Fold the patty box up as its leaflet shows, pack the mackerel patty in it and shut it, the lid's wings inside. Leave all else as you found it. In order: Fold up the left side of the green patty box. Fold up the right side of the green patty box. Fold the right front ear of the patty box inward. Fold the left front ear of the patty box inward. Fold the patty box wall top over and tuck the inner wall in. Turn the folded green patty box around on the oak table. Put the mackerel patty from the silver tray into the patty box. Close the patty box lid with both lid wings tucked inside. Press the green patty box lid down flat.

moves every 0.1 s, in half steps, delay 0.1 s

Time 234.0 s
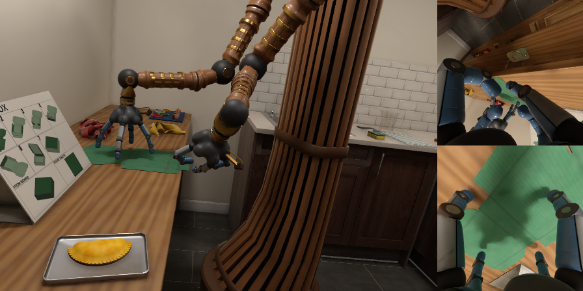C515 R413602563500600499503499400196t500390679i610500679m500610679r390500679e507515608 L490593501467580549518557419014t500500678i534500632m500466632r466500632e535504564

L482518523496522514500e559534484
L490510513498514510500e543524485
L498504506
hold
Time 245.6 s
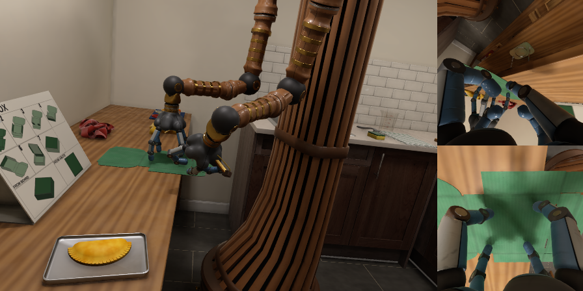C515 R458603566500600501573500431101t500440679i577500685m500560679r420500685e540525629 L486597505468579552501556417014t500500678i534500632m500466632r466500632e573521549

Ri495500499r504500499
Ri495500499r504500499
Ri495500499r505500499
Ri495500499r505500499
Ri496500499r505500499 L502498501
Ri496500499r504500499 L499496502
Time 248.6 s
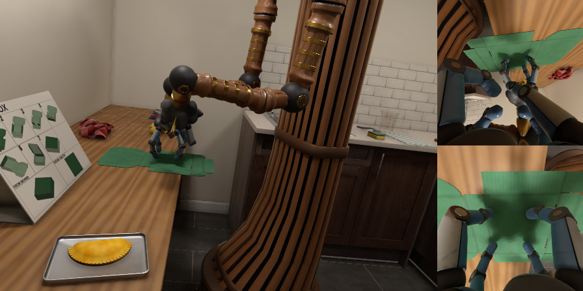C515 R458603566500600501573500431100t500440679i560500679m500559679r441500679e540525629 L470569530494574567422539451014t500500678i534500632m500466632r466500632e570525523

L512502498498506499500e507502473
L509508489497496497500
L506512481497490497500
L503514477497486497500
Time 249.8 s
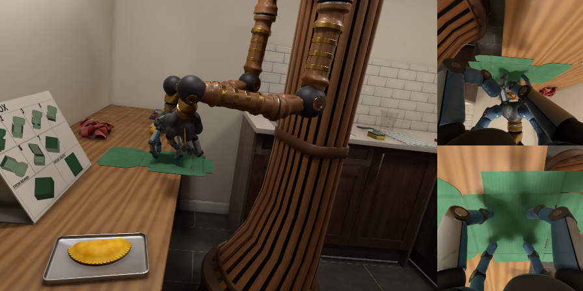C515 R458603566500600501573500431100t500440679i560500679m500559679r441500679e540525629 L473580516486579560442543430014t500500678i534500632m500466632r466500632e580525511

L512522481500480496500e520500500
L515522485500482494500
L517522485500482494500e519500501
L515522489500482494500
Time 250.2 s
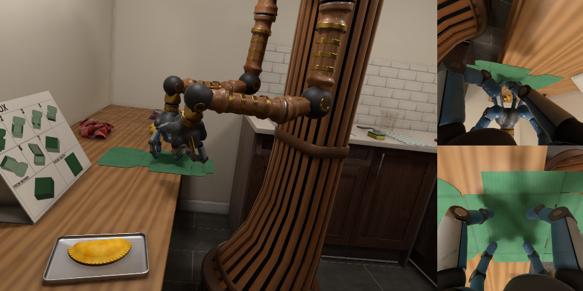C515 R458603566500600501573500431100t500440679i560500679m500559679r441500679e540525629 L475585511481580557455545423014t500500678i534500632m500466632r466500632e585525511

L517522490500482494500e520500504
L518520494500484496500
L517518496502484496500e518500508
L516518498502484494500
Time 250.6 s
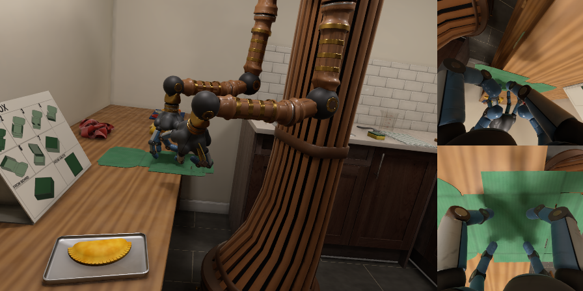C515 R458603566500600501573500431100t500440679i560500679m500559679r441500679e540525629 L479590509477580555469548418014t500500678i534500632m500466632r466500632e591525511

L516520498502484494500e516500509
L514518502502486494500
L514516502502486496500e513500510
L513514505503486497500
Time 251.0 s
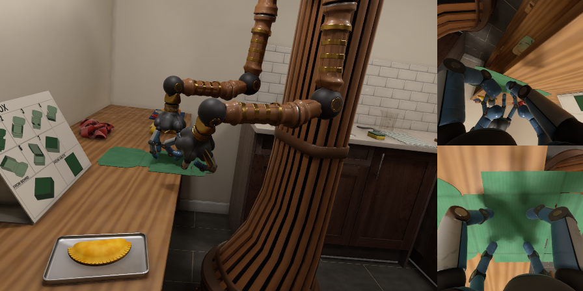C515 R458603566500600501573500431100t500440679i560500679m500559679r441500679e540525629 L481594509474580554480550416014t500500678i534500632m500466632r466500632e594525512

L514514504503486497500e512498512
L512514507503488497500
L511512505502490496500
L510510506502490496500e506500511
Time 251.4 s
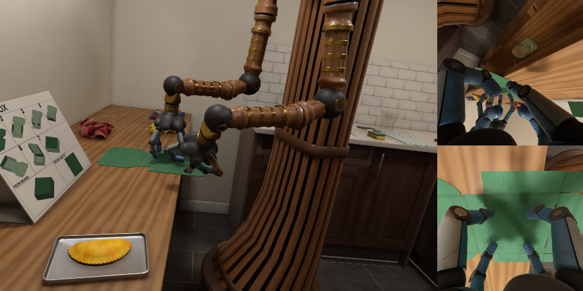C515 R458603566500600501573500431100t500440679i560500679m500559679r441500679e540525629 L484598510471579553489553416014t500500678i534500632m500466632r466500632e597524515

L510510506503490497500
L510508506503492497500
L508506508503494499500e505500509
L506506507501492498500
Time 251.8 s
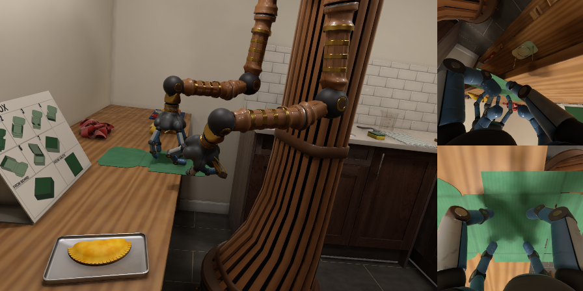C515 R458603566500600501573500431100t500440679i560500679m500559679r441500679e540525629 L485600511469579553496555416014t500500678i534500632m500466632r466500632e600524516

L506506507501494498500
L504504506503496499500
L503502503e499500508
L503502503500496500500
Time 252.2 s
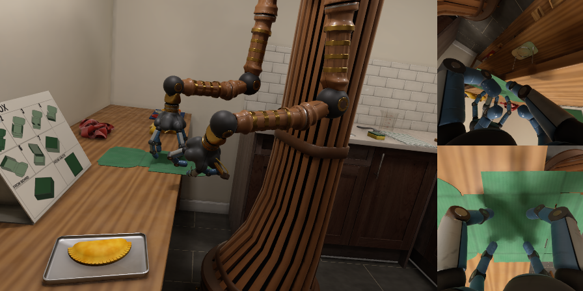C515 R458603566500600501573500431100t500440679i560500679m500559679r441500679e540525629 L486601512468578553500556417014t500500678i534500632m500466632r466500632e601524518

L503500503
hold
hold
hold
R501504503
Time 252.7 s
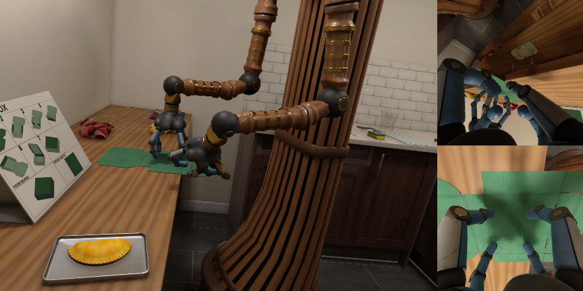C515 R458603566500600501573500431100t500440679i560500679m500559679r441500679e540525629 L486601512467579553501556417014t500500678i534500632m500466632r466500632e602524519

R499514502498498499500
R499522502
R501524503
R501522503
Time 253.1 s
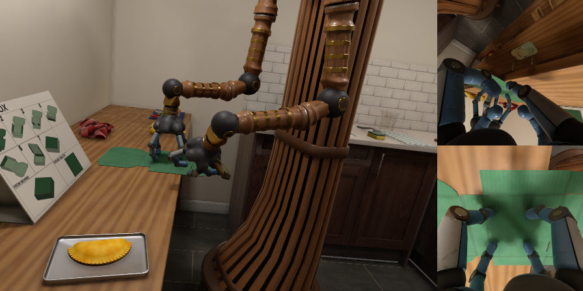C515 R457607566501600500573500432100t500440679i560500679m500560679r441500678e540525629 L486601512467579553501556417014t500500678i534500632m500466632r466500632e602524519

R504520502r499500501
R503518503i499499501r498499501
R503516503m498501501r497499502
R503514503i498500502m498501502
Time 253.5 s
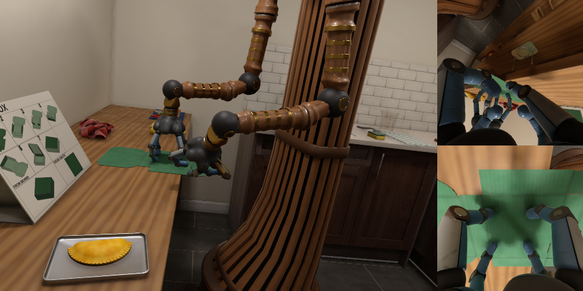C515 R457607566500600500573500432100t500440679i560500678m501559678r441500678e539525629 L487601512467578553501556417014t500500678i534500632m500466632r466500632e601524519

R503512503t500501500r498499502
R503510503i497500502m497502502r497499502
hold
hold
R503510503
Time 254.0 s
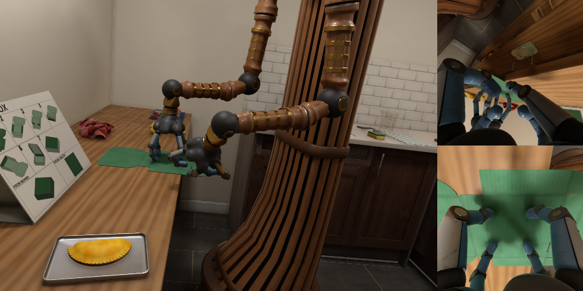C515 R457607566501600500573499432099t500441679i560500680m499559680r441500679e539525628 L486601512467579553501556417014t500500678i534500632m500466632r466500632e601524519

hold
Ri500500498m501500498r499500499
Ri502500498m502503498r498500499
Ri504500498m503504498r497500498
Rt500499500i502499498m503503498r496500499
Ri501499500m503502499r495500501 L501502503
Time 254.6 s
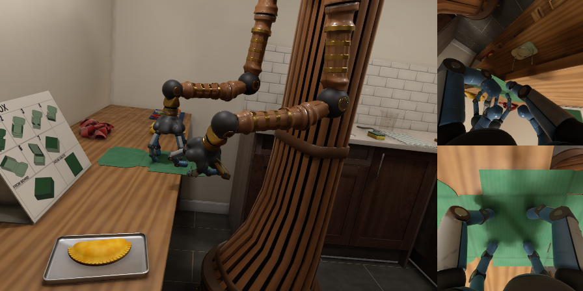C515 R457607566500600500573500432100t500441678i561500678m500561678r440500678e540525629 L486601512467579553501556417014t500500678i534500632m500466632r466500632e601524519

Rt500496501i499499501m502500501r499500501 L500508506
R504508502 L496514514
Rt500498501i496501502m496495502r503500502 L494520519
R503510503i495502502m494495502r505501502 L493524523500500500500
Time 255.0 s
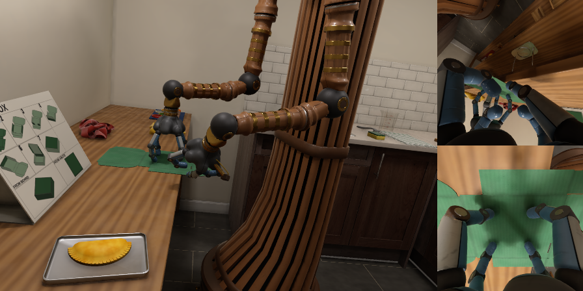C515 R457607566500600500573500432102t500441679i562499678m502562678r439499678e540525629 L486603514467578553501556417014t500500678i534500632m500466632r466500632e601524519

R503512503i495503502m491495502r505502502 L492526525
Ri494504502m493496501r506502501 L492526525
R505512504t500501499i492504501m498499500 L494524526
Ri491504499m504502499r505502500 L494524526
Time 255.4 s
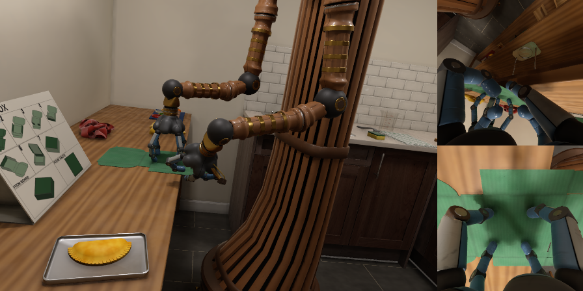C515 R457607566500600500573500432098t500439679i562500680m494556680r440500680e539525629 L484610519468578553501556417014t500500678i534500632m500466632r466500632e599524519

R506512502 L495524526
R506510502 L497520527
Ri503497499m503502500r499499498 L500514530
R507510503i506494499r498499498 L499506532
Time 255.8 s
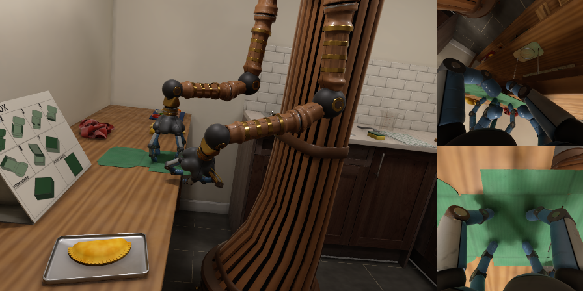C515 R457607566500600500573500432099t500440678i557503679m498558679r441501680e540525629 L483614524468578553501556417014t500500678i534500632m500466632r466500632e598524519

Ri508492499r497498498 L500500526
Rt500500501i510492500m503504501r497499499 L502498516
R505510504i507497501m505506500r500500501 L502498510
Rt500501502i499503501m506508501
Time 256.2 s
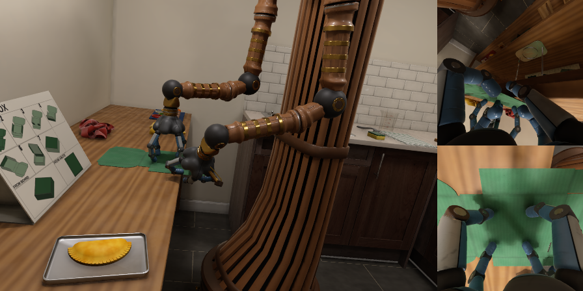C515 R457607566500600499573499432098t500440678i563495678m499558678r439499677e540525629 L483615529468579553501556417014t500500678i534500632m500466632r466500632e600524519

Rt500499500i493508501m501502500r502501501
Ri493509501m499500501r502501501
Rt500497499i493509501m497499501r504501501
Rt500499500i493509501m496498502r506502501 L500500500
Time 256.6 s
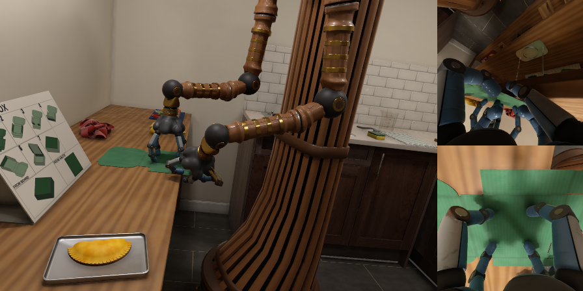C515 R457607566500600500573500432101t500440679i562498679m501561678r438499679e539525629 L483615530468578553501556417014t500500678i534500632m500466632r466500632e600524519

Ri493508501m495497501r507503501
Rt500501500i494505501m496497501r508504500
hold
Ri504493499m502501499r499500499
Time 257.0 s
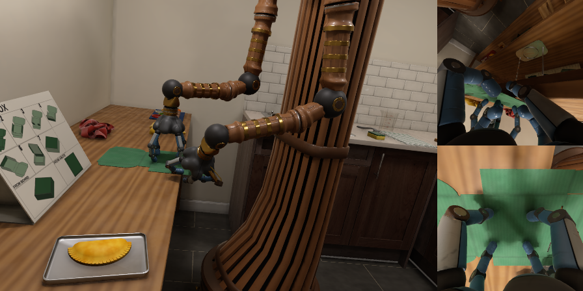C515 R457607566500600499573499432100t500439679i557505679m499559680r441500680e540525629 L482615530467578553501556417014t500500678i534500632m500466632r466500632e599524519

Ri506491498m504502498r496498499
R505510504i505491498m506505498r493497499 L499498502
Rt500501501i507491499m506505498r491497500 L500496504
R505510504i506495500m503505499r491497501 L501494509
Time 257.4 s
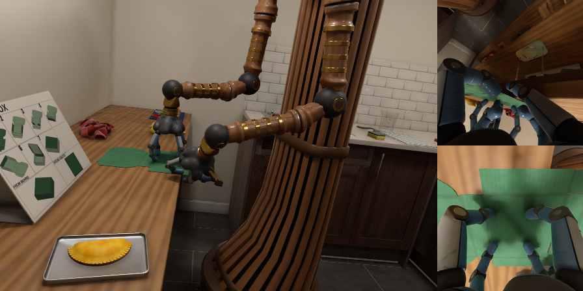C515 R457607566500600500573500432101t500440678i559498678m501560678r441500678e540525629 L482615530467578553501556417014t500500678i534500632m500466632r466500632e599524519

Rt500501502i505499502m499501501r493499502 L502494512
L500494511
L501492509
Rt500499499i495509501m493493502r507503500 L500490506
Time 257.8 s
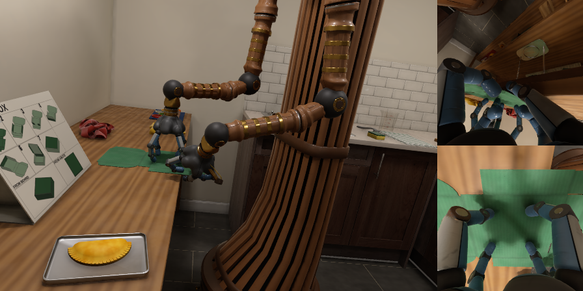C515 R457607566499600500574501432104t500441680i562494678m504564678r436498679e540525629 L482614532467579553501556417014t500500678i534501632m500466632r466500632e600524519

Rt500499498i494509502m491494502r510505500 L499490502
Rt500499497i494509502m491494502r510506499 L500488500i500499501
Rt500500499i495509501m491493501r510506499 L502488501
Ri497509501m492492500r505501499 L502488501
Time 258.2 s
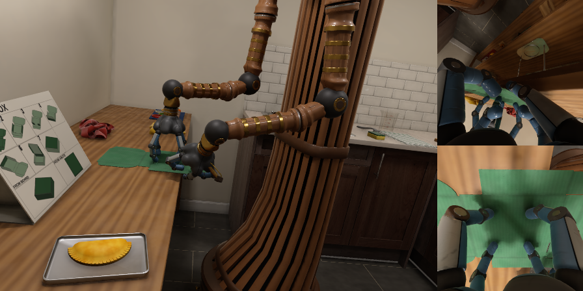C515 R458607566501600500574499433102t500440677i558499679m499561680r444503678e539525629 L482612532467578553501556417015t500501679i535500632m500466632r466500632e601524519

R502510501t500500501i500508500m494492498r499497500 L502488501
L502486501
Ri504497499m506503499r491495501 L501486503t500497499
Rt500500501i507493499m508507500r487493502 L501488503
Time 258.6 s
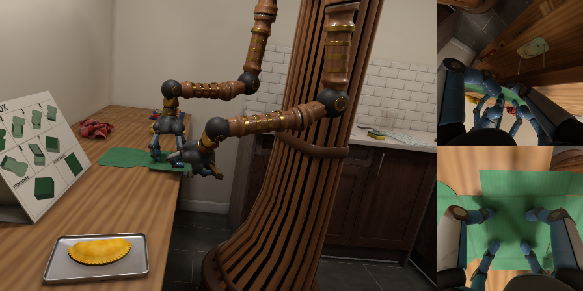C515 R457607566502600500574499432094t500440678i557503679m493554678r447503678e539525628 L482609532467578553501556417017t500503680i535500632m500466632r466500632e602524519

Rt500501502i508491499m508508501r487492502 L502488505t500495498
Ri508491499m507509501r487493501 L502486505t500496498
R503510503t500502501i503497500m505510501r489497501 L501486507t500498499
R504512502i497504501m503510501r495503501 L499488508t500497498
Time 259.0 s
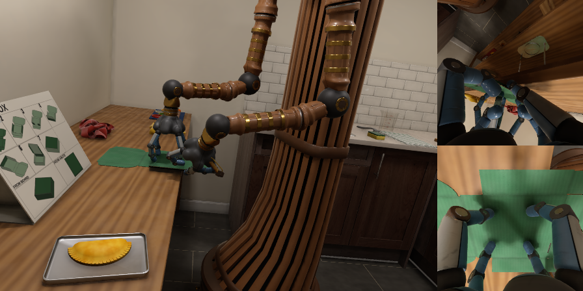C515 R457607566500600500573500432099t500441680i564494678m502559678r436495679e540525629 L482607532467579553501556417017t500503681i535500632m500466632r466500632e603524519

L499490508t500497498
L501490509t500495497
R506510500t500497499i492508501m494494501r511508499 L501488509t500492495
Rt500496497i492509501m491491500r512509499 L500490511t500490494
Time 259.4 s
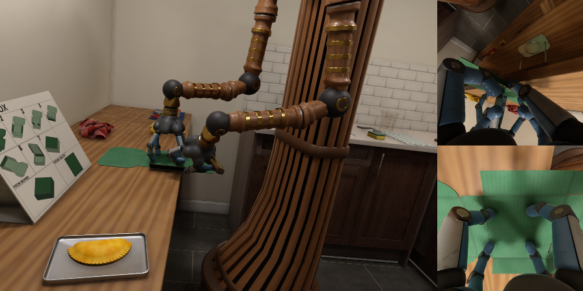C515 R457607566500600500573500432103t500442680i563496679m504565679r434496679e540525629 L482605534467579553501556417020t500505681i535500632m500466632r466500632e603524519

Rt500494497i492509500m491491500r513509498 L500492511t500490494
Rt500499499i494508500m491490499r511506498 L502492512t500491495
Rt500502501i496507500r504501500 L502492512
Rt500503502i499504501m498495500r496496501 L501492513t500492495
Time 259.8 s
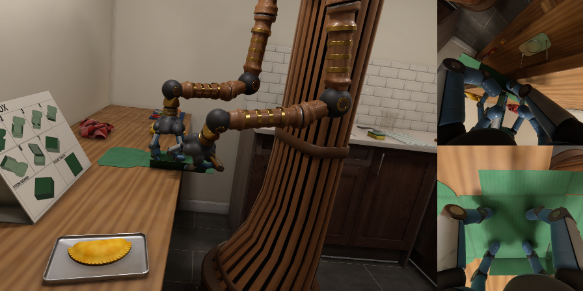C515 R458607566502600500574499432101t500437677i557502679m497558679r447505677e539525628 L482604536467579553501556417015t500501679i535500632m500466632r466500632e604524519

L501494513t500494496
R504510502t500502502i505494500m509510501r487491502 L503496514t500494497
Rt500503501i508491500m509511501r487491502 L503498514t500495497
Ri509491499m509511501r487491501 L503500514t500496498
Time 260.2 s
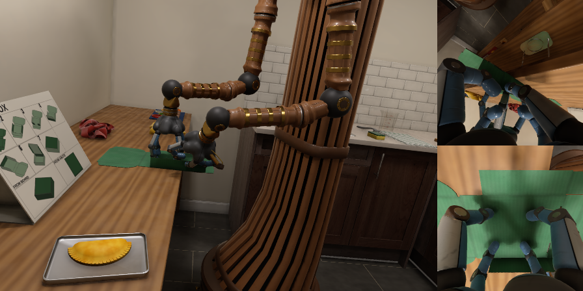C515 R457607566501600501573500432095t500440679i557503679m496554678r445501678e539525628 L482603538467579553501556417011t500497676i535500632m500466632r466500632e604523519

R504512502t500503500i507493499m508512500r488494501 Lt500499499
Rt500502499i502500500m505511500r492500501 L502500505t500500501
Ri496504501m502510501r500508501 Lt500501501
R506510500 L501502503t500501501
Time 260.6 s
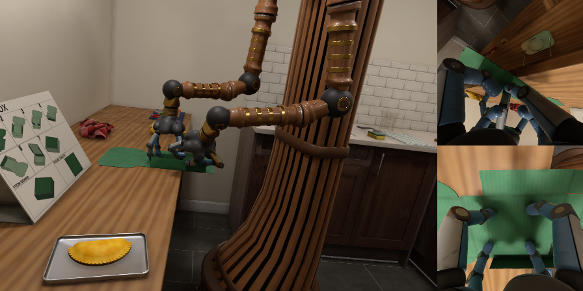C515 R457607566500600500573500432104t500442679i566494678m505564678r434493679e540525629 L482602540467578553501556417010t500496677i535500632m500466632r466500632e605523519

Rt500498500i492509501m491492501r511509499 Lt500499499
Ri491509500r513509498 Lt500500499
Ri490509500m491489499r513509498
Ri491509500m492489499r507504499 Lt500503501
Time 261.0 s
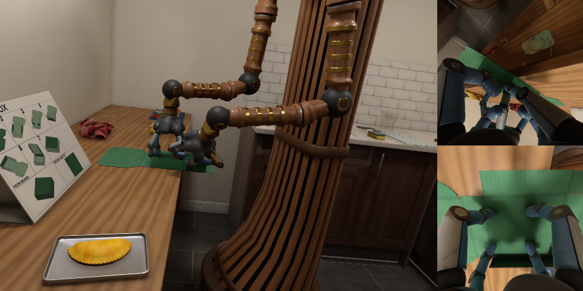C515 R457607566501600500573499432102t500440679i559501679m500562679r443503678e539525629 L482602540467578553501556417011t500496677i535500632m500466632r466500632e605523519

Ri494505500m493489499r498497501 L502502494
Rt500501501i498501500m498493500r495495501 L502504490
L501504487
Ri507492500m509511501r491494502 L501504487t500501501
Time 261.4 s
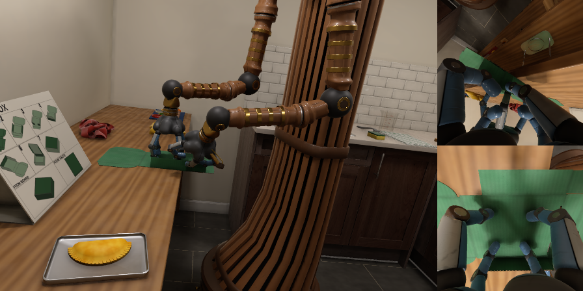C515 R457607566501600501574500432093t500440679i556504679m493553678r445503678e539525628 L482603539467578553501556417013t500498677i535500632m500466632r466500632e604523519

Ri510491500r489493502 L501502492
Rt500500499i510491500m509512501r489493501 Lt500501501
Ri509494500m508513501r489494501 L502500501t500501501
Ri504499501r491497501 Lt500501501
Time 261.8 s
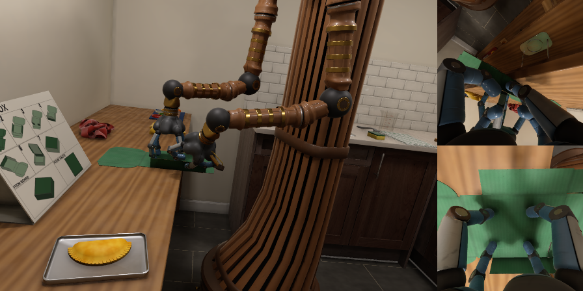C515 R457607566500600500573500432101t500440679i563496678m502560678r439497678e540525629 L482603537467578553501556417014t500500679i535500632m500466632r466500632e604524519

Ri500503502m501508501r494502502
hold
Ri495506501m492490500r504505500 Lt500501500
Ri492508500m491487499r507508500 L500500504
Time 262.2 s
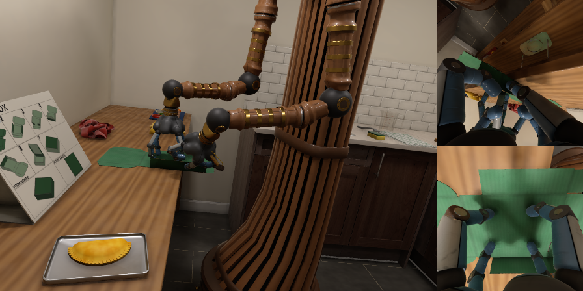C515 R457607566500600500573500432109t500440678i563497679m505569679r437497679e540525629 L482603537467578553501556417015t500501680i535500632m500466632r466500632e604524519

Ri489509499m491487498r509509500 Lt500499500
R504510502i489509499m492487498r509508500
Ri490507499m499497500 Lt500498499
Ri496502500m504503501r505503500
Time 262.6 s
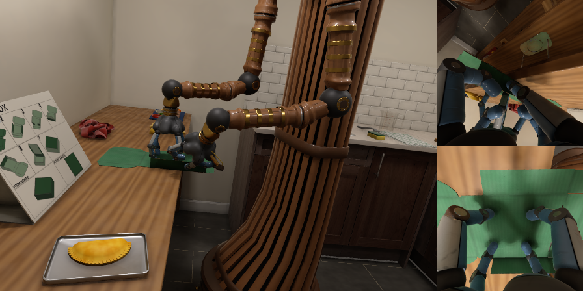C515 R457607566500600500573500432094t500440678i555504678m494553678r443503679e540525629 L482604537468579553501556417016t500501680i535500632m500466632r466500632e604524519

R507510503
L503498503t500500499
Ri511491501m504507501r493494500 L501496507t500498499
R507512503i513491502m505510501r490491500 L502496512t500497498
